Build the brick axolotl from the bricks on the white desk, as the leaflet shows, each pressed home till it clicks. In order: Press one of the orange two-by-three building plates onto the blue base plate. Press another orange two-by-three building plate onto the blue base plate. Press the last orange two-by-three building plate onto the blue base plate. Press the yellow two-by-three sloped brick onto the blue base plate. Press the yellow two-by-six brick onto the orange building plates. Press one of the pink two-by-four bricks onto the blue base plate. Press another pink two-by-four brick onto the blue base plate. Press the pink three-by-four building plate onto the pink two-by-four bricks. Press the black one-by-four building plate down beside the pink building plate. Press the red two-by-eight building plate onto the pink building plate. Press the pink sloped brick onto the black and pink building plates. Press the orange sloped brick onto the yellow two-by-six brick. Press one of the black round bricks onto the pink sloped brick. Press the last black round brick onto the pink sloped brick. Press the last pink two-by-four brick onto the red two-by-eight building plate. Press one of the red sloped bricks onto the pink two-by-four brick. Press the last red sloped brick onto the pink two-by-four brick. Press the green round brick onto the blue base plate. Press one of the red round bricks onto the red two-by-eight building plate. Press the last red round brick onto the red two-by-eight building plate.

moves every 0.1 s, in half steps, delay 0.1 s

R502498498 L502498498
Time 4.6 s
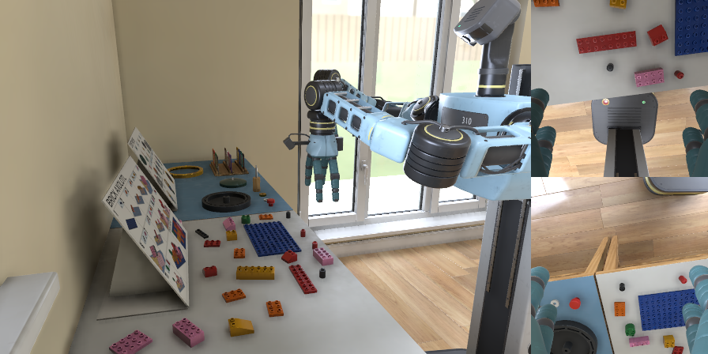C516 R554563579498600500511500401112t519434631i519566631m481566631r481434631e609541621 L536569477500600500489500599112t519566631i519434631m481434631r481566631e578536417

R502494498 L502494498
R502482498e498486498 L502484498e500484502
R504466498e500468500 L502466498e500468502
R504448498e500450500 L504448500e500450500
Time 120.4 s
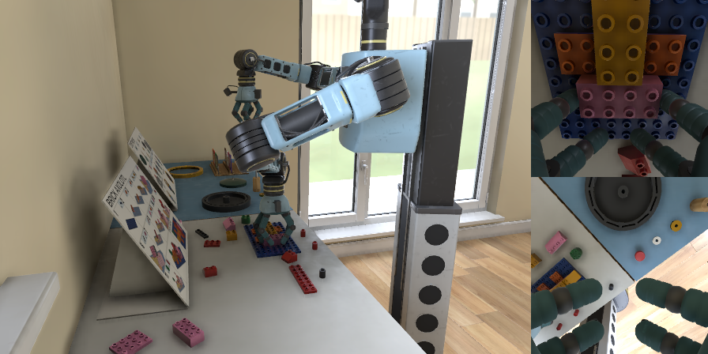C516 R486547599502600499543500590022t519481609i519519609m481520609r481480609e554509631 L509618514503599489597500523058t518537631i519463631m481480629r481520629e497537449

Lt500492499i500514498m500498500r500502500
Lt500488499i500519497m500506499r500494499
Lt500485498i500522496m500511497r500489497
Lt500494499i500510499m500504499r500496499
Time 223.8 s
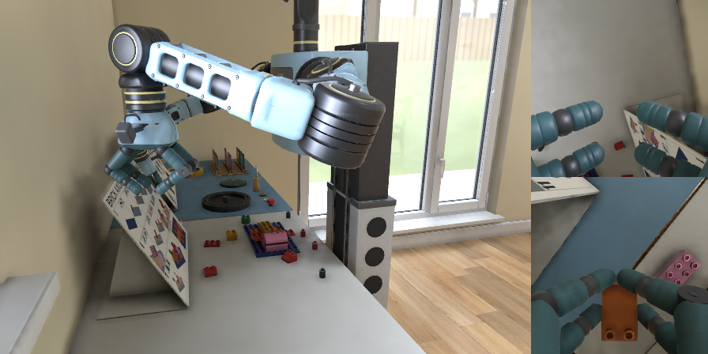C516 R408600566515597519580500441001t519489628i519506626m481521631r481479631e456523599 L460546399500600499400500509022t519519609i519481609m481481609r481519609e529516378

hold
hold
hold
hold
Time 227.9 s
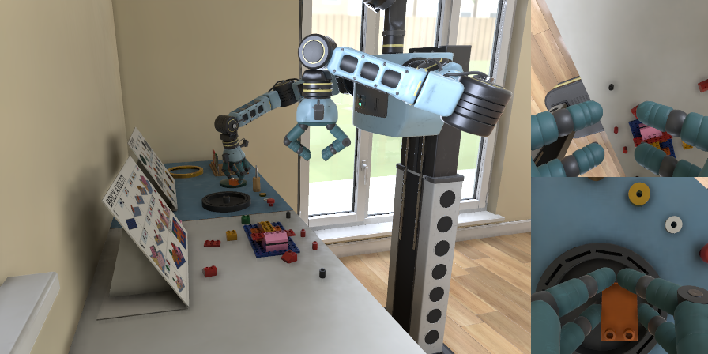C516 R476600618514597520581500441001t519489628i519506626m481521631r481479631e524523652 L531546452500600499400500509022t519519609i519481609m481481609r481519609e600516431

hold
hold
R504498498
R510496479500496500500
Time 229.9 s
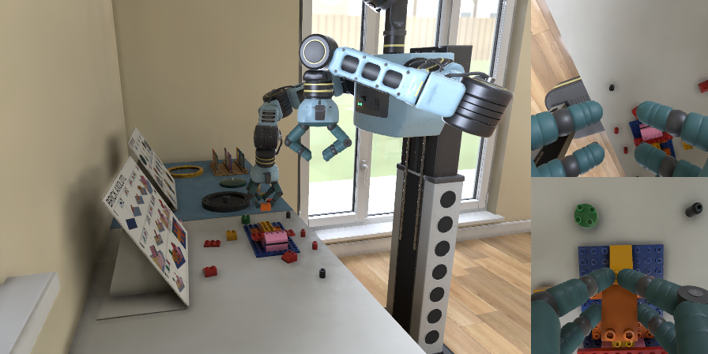C516 R502600543494597524597500524001t519489628i519506626m481521631r481479631e515531601 L531546451500600499400500509022t519519609i519481609m481481609r481519609e600516431

R507542489
R504538498
R502534502
R502524502
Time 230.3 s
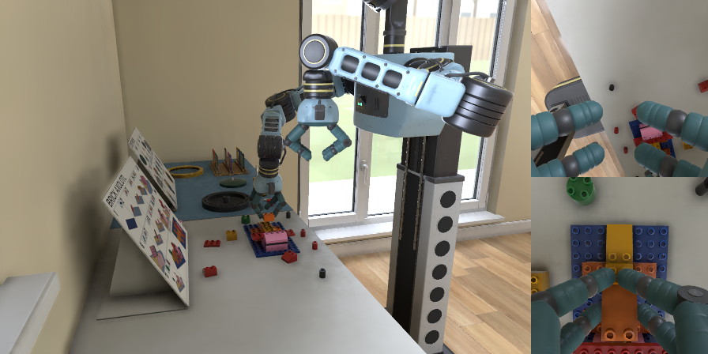C516 R503607540494597524597500525001t519489628i519506626m481521631r481479631e517534599 L531546452500600499400500509022t519519609i519481609m481481609r481519609e600516431

R502516502
hold
hold
hold
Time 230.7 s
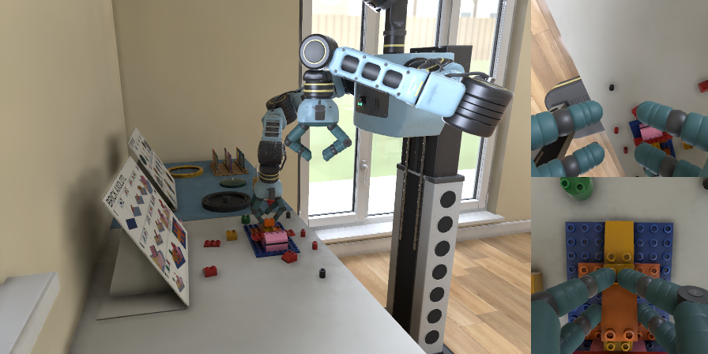C516 R503610540494597524597500525001t519489628i519506626m481521631r481479631e517535598 L531546451500600499400500509022t519519609i519481609m481481609r481519609e600516431

hold
R500500500
R500502500502502500500
R500506500
R500510502
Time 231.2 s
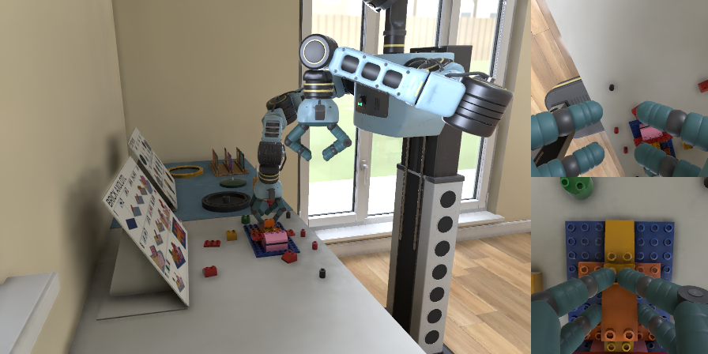C516 R503610540494597524597500524001t519489628i519506626m481521631r481479631e518535598 L531546451500600499400500509022t519519609i519481609m481481609r481519609e600516431

R500508504
R501504506
R502500504
R504500502
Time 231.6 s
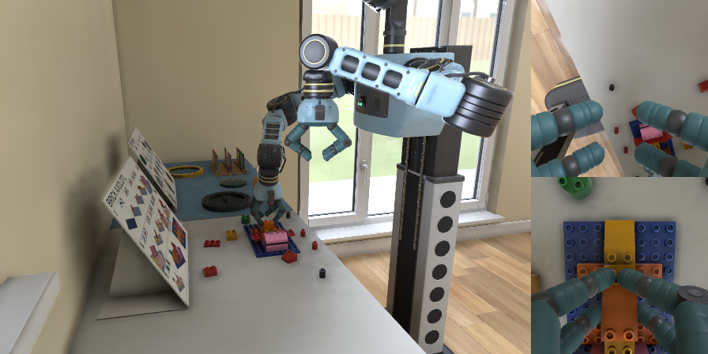C516 R503611540494597525597500524001t519489628i519506626m481521631r481479631e518535597 L531546451500600499400500509022t519519609i519481609m481481609r481519609e600516431

R502504502
R500506502
R498502502
R498498502
Ri500499500
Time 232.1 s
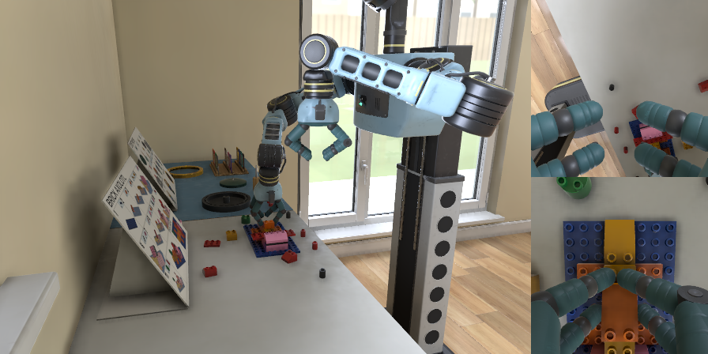C516 R503612540494597524597500524001t519489628i519506626m481521631r481479630e518536597 L531546451500600499400500509022t519519609i519481609m481481609r481519609e600516431

hold
R500498502
hold
hold
Rt500499500i500503500m500485495r500514495
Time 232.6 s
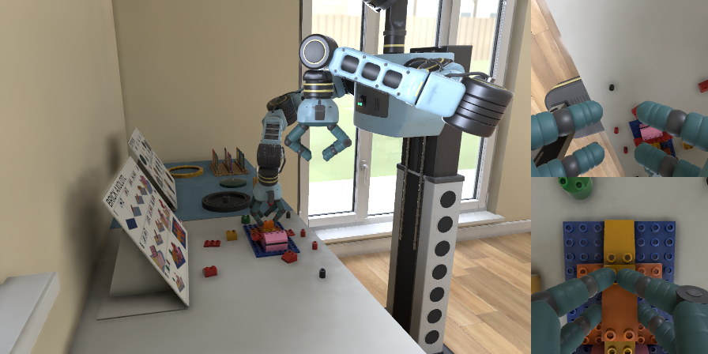C516 R503611540494597525597500524000t519489628i519505626m481521631r481479630e518536597 L531546451500600499400500509022t519519609i519481609m481481609r481519609e600516431

Rt500492502i500511503m500494498r500505498
Rt500484503i500521505m500505500r500495500
Rt500483503i500522505m500509501r500492501
Rm500509501r500491501
Rr500494501
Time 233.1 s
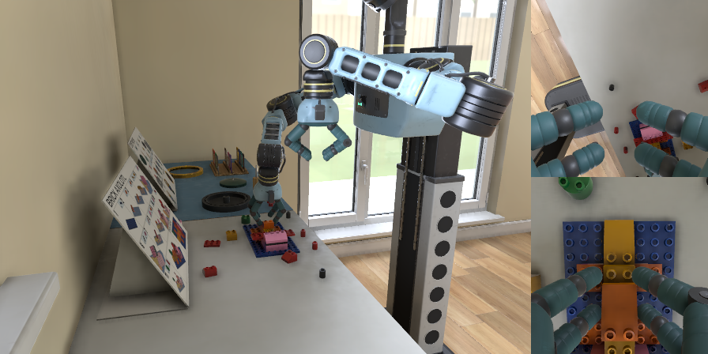C516 R503611540494597525597500524035t519473631i519524631m481526631r481474631e518535597 L531546451500600499400500509022t519519609i519481609m481481609r481519609e600516431

Rm500503500
Rr500499500
R502488502
R502466502m500499500
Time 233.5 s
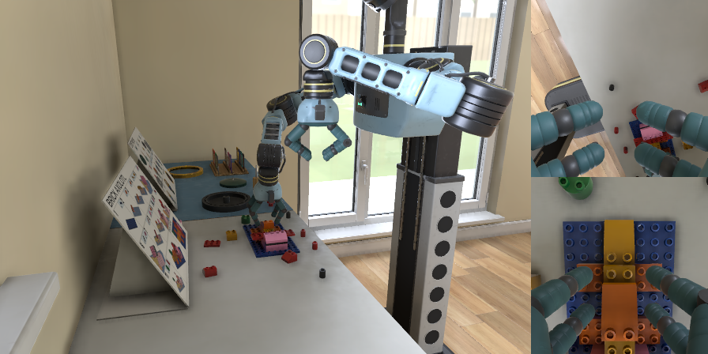C516 R503611540494597525597500524043t519470631i519530631m481531631r481469631e518535597 L531546451500600499400500509022t519519609i519481609m481481609r481519609e600516431

R500458504t500505500i500494500m500494500r500505500
R499468508498500500500
Rt500505500m500494500r500505500
R501496506t500505500i500494500m500494500r500506500
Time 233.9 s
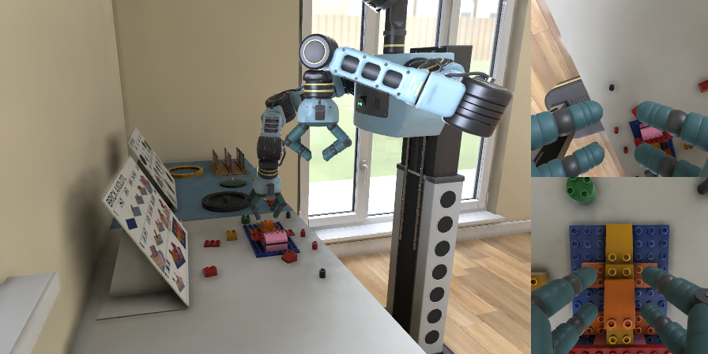C516 R503606541494597524597500524033t519475631i519525631m481526632r481473631e516533599 L531546451500600500400500509022t519519609i519481609m481481609r481519609e600516431

R500506504t500505500i500494500m500494500r500506500
R502514502t500505500i500494500m500494500r500506500
R502518504t500505500i500494500m500494500r500506500
R502518504t500505500i500494500m500494500r500506500
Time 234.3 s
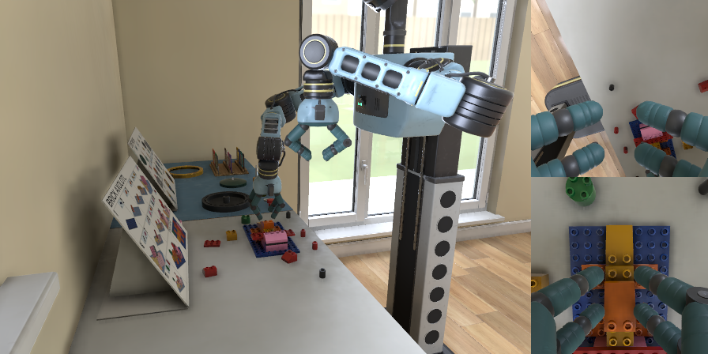C516 R503608541494597524597500524021t519481631i519518631m481519631r481480631e517534599 L531546451500600500400500509022t519519609i519481609m481481609r481519609e600516431

R503518506t500505500i500494500m500494500r500506500
R503518506t500505500i500494500m500494500r500506500
R503522506t500505500m500494500r500506500
R501526506t500504500
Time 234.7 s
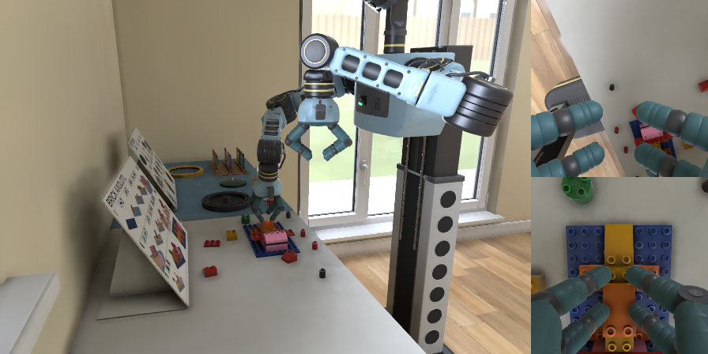C516 R503609541494597523597500524008t519487631i519512631m481515632r481483632e517535599 L531546452499600499400500509022t519519609i519481609m481481609r481519609e600516431

R501526506r500507500
R500526504t500504498i500493497m500492497r500508497
R500516502t500508496i500486494m500485494r500515494
R500498500502500500500t500510495i500483492m500481492r500519492
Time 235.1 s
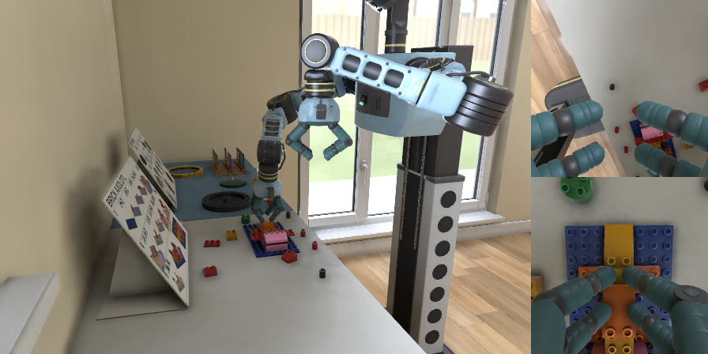C516 R503610541494597522597501524000t519492630i519506629m481514631r481485631e517535600 L531546452499600499400500509022t519519609i519481609m481481609r481519609e599516432

R502484498t500509495i500484491m500478490r500522490
R502478498t500510495i500483490m500475488r500525488
R504474500t500510495
R504476504m500474487
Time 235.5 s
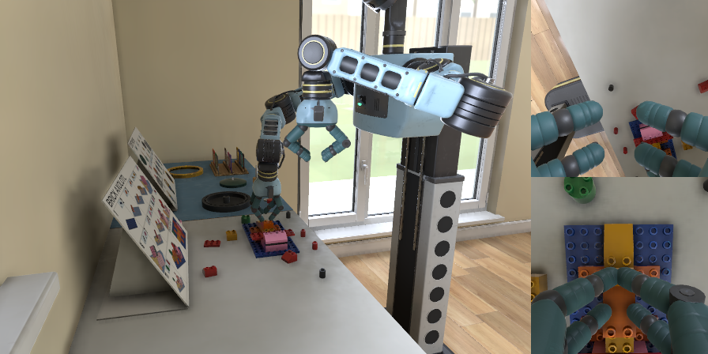C516 R502608540494597523597500524000t519493629i519504629m481514631r481485631e517534600 L530547451500600500400500508022t519519609i519481609m481481609r481519609e600516431

R502478504t500508496i500487492m500478489r500522489
R502480500t500496500i500502499m500492496r500508496
R502484498t500482502i500520502m500510499r500491499
Rt500479502i500526503m500516500r500485500
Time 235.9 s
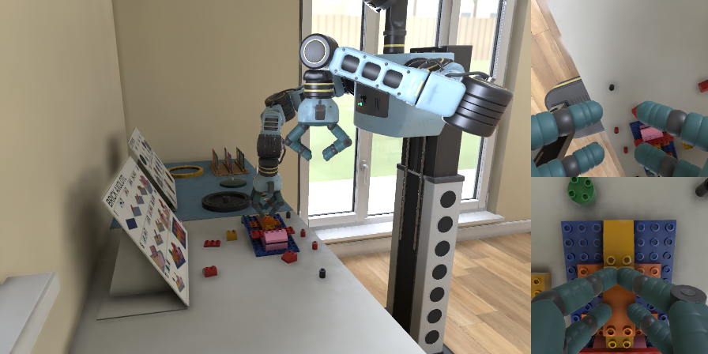C516 R503604540494597523597500524004t519488629i519508629m481515630r481484630e516532600 L531546451500600499400500509022t519519609i519481609m481481609r481519609e600516431

Rt500482501m500518500r500483500
Rt500491501m500511501r500490501
R502498502i500505500m500504500r500496500
hold
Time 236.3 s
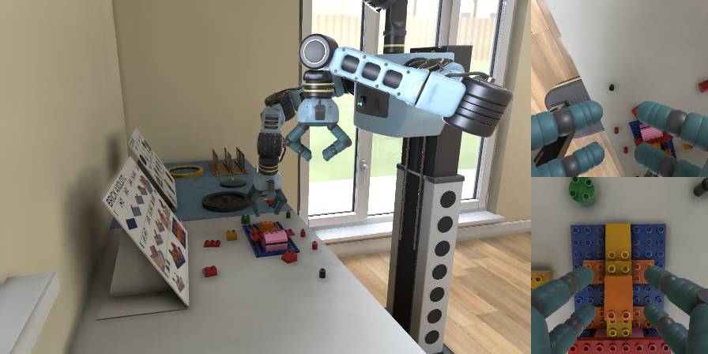C516 R503604540494597523597500524043t519470631i519530631m481530631r481470631e516532600 L531546451500600499400500509022t519519609i519481609m481481609r481519609e600516431

Ri500501500
Rt500495501i500506501m500505501r500495501
Rt500483503i500517503m500517503r500483503
Rt500472501i500528501m500527502r500473502
Rt500472499i500530499m500528500r500472500
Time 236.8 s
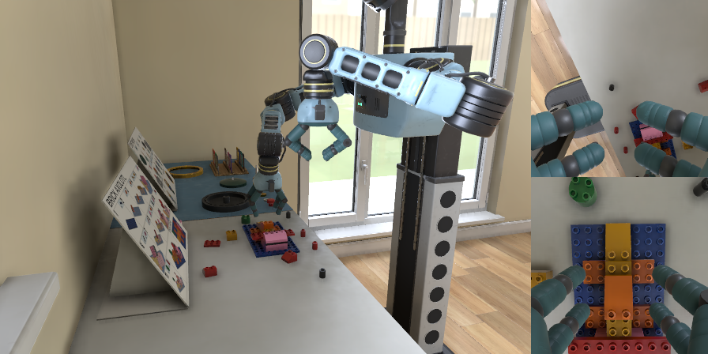C516 R503604540494597523597500524073t519454634i519544634m481544634r481456634e516532600 L531546451500600499400500509022t519519609i519481609m481481609r481519609e600516431

Rt500480497i500522497m500522497r500478497
Rm500513497
hold
hold
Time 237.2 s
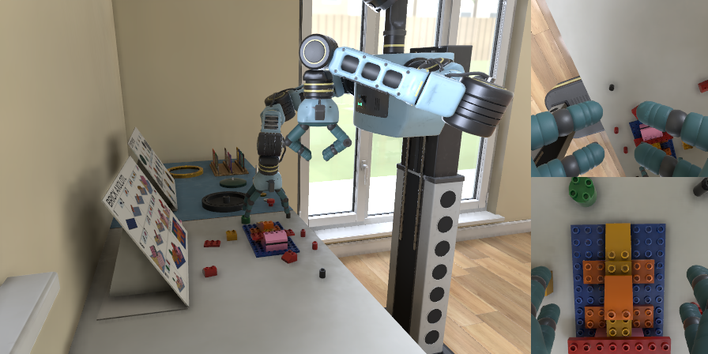C516 R503604540494597523597500524112t519435631i519565631m481565631r481435631e516532600 L531546451500600499400500509022t519519609i519481609m481481609r481519609e600516431

R505478511500496500500t500505500i500495500m500494500r500506500
R512460521498490498500t500511500i500488500m500488500r500512500
R525460539494468499500t500511500m500488500r500512500
R535476556492446497500t500510500i500489500m500489500r500511500e485474578
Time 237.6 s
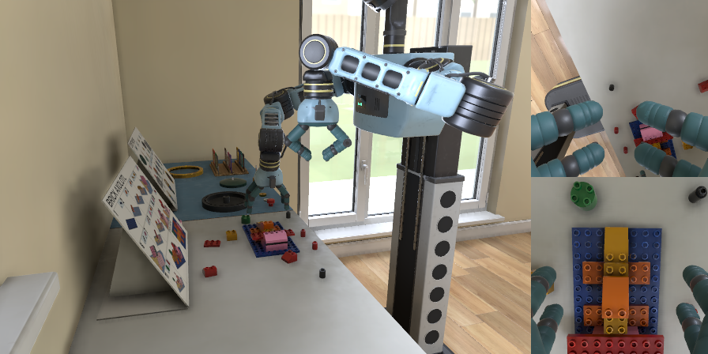C516 R504599543493597521595500530095t519444632i519556632m481555631r481445631e514530604 L531546451500600500400500509022t519519609i519481609m481481609r481519609e600516431

R542496568489426495500t500510500i500489500m500489500r500511500
R544506569489414491500t500511497i500489497m500489495r500511495
R544512567491406489500t500510492i500489492m500489490r500511490
R543514564490404487500t500514485i500487485m500485484r500516484
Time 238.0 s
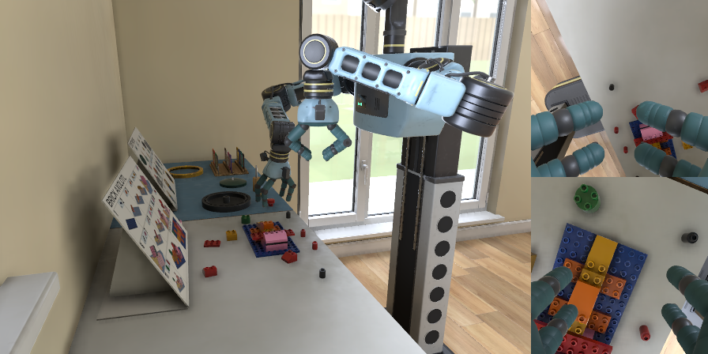C516 R510599553489599511572501569070t519457629i519543629m481542628r481458628e513527620 L531546452500600500400500509022t519519609i519481609m481481609r481519609e600516431

R541514562492402485500t500515483i500485483m500485484r500515484
R539514562494404485500t500512487i500487486m500488487r500512487
R542514566496404484500t500509491i500490490m500491491r500508491
R544516567496406484500t500505497i500495496m500496497r500504497
